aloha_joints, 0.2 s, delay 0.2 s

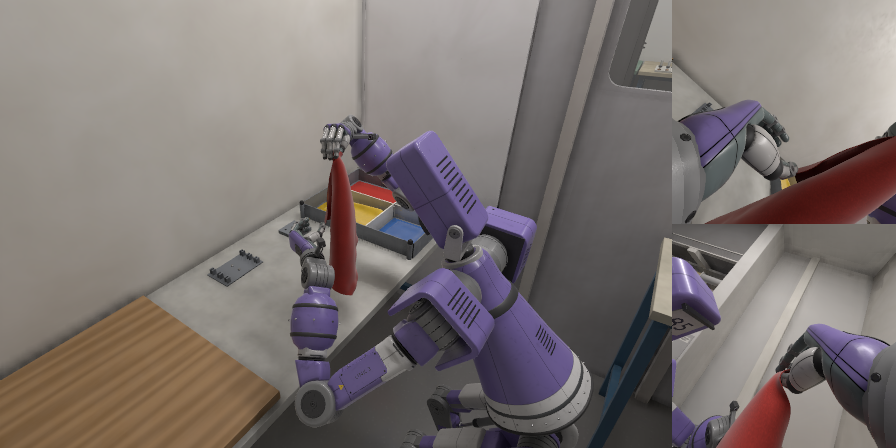R joints 125 16 -32 56 143 -83 -38, 495 -5 1322, -36 80 -49, -10 49 87, 0, tips 15 43 123, 21 54 125, 4 50 125, -13 48 121. L joints 70 45 -22 131 46 -42 113, 531 60 1125, 23 -97 3, -97 -23 0, 35, tips 15 -22 125, 21 -72 126, 4 -72 125, -12 -73 122. Torso joints 327. Base. Camera -150 844 1760, 52 -68 -52, -80 -60 -2
[1.229, 0.777, -0.378, 2.282, 0.805, -0.736, 1.972, 0.37, 0.015, -0.022, 0.125, 0.021, -0.072, 0.126, 0.004, -0.072, 0.125, -0.012, -0.073, 0.122, 2.189, 0.287, -0.559, 0.977, 2.495, -1.448, -0.665, 0.00, 0.015, 0.043, 0.123, 0.021, 0.054, 0.125, 0.004, 0.050, 0.125, -0.013, 0.048, 0.121, 0.327, 0.000, 0.000, 0.000]

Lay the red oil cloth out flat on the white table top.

[1.237, 0.718, -0.386, 2.313, 0.712, -0.813, 2.021, 0.37, 0.015, -0.021, 0.125, 0.021, -0.072, 0.126, 0.004, -0.073, 0.125, -0.013, -0.073, 0.122, 2.190, 0.288, -0.559, 0.977, 2.496, -1.448, -0.665, 0.00, 0.017, 0.058, 0.117, 0.020, 0.045, 0.121, 0.005, 0.045, 0.123, -0.013, 0.048, 0.121, 0.327, 0.000, 0.000, 0.000]
